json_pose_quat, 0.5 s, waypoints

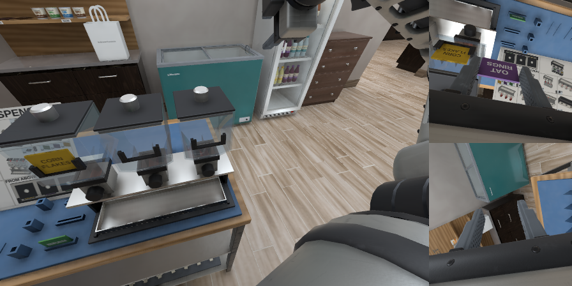R 414 -355 460, 77 -35 -53, -49 21 -85, 50. L 399 191 363, 25 -5 -97, 27 96 2, 59. Base. Head -31 43. Camera 112 -42 517, 63 -38 -68, -51 -86 0
{"right": {"position": [0.414, -0.355, 0.460], "rotation": [0.258, -0.476, 0.734, -0.409], "gripper": 0.050}, "left": {"position": [0.399, 0.191, 0.363], "rotation": [0.129, 0.135, 0.982, -0.006], "gripper": 0.059}, "base": [0.000, 0.000, 0.000], "head": [-0.534, 0.742]}

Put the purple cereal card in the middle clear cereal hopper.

{"right": {"position": [0.414, -0.356, 0.460]}, "left": {"position": [0.352, 0.040, 0.379], "rotation": [0.076, 0.138, 0.988, -0.005], "gripper": 0.049}, "head": [-0.532, 0.742]}
